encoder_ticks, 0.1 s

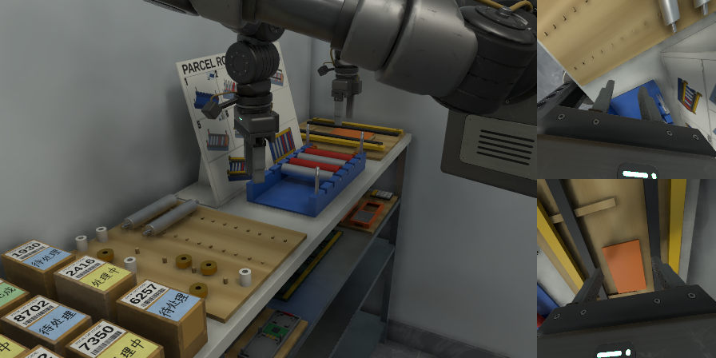R joints 102 18 -127 57 -68 27 114, 662 -292 880, -1 0 -100, 29 -96 0, 84. L joints 112 39 -115 122 -71 9 55, 452 268 919, 0 -1 -100, 90 -43 0, 42. Torso joints 680. Camera -162 825 1247, 66 -64 -38, -70 -72 0
3207,2253,608,2696,1275,2358,3341,84,3327,2495,736,3441,1235,2148,2678,42,680

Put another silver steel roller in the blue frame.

3206,2251,606,2691,1276,2361,3339,84,3334,2569,694,3360,1223,2156,2710,42,680
